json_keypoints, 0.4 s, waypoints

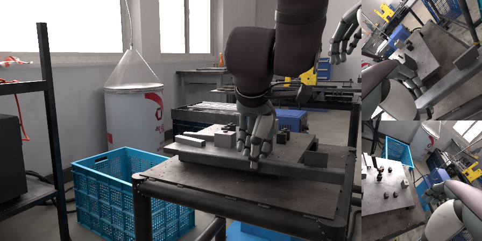R 593 -203 284, 0 0 -100, 100 0 0, 114, tips 15 -24 137, 21 109 141, 4 109 141, -13 110 136, -28 111 118. L 528 80 79, 8 9 -99, -75 66 0, 20, tips 16 -24 139, 21 -58 141, 4 -59 140, -13 -59 136, -28 -56 121. Camera -18 368 293, 95 -22 -20, -23 -97 -2
{"right": {"points": [593.6, -202.6, 403.6, 526.2, -202.5, 283.7, 660.4, -202.6, 283.4], "thumb": [15.0, -24.3, 137.4], "index": [21.1, 109.2, 140.6], "middle": [3.9, 109.5, 140.5], "ring": [-12.6, 110.0, 135.9], "little": [-28.1, 111.1, 118.2]}, "left": {"points": [518.3, 68.9, 198.6, 513.3, 93.1, 79.5, 543.1, 66.8, 79.5], "thumb": [16.0, -23.9, 139.3], "index": [20.6, -58.3, 141.1], "middle": [3.7, -58.9, 140.1], "ring": [-12.7, -58.8, 136.2], "little": [-27.5, -56.0, 120.8]}}

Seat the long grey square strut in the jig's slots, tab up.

{"right": {"points": [593.3, -202.8, 403.6, 526.1, -202.7, 283.6, 660.3, -202.8, 283.5]}, "left": {"points": [536.0, 57.4, 254.7, 536.7, 76.8, 135.6, 555.3, 60.3, 135.6], "thumb": [15.1, -43.9, 134.3], "index": [19.8, -45.9, 136.5], "middle": [4.0, -53.7, 137.9], "ring": [-11.8, -54.9, 135.2], "little": [-27.6, -56.3, 120.8]}}
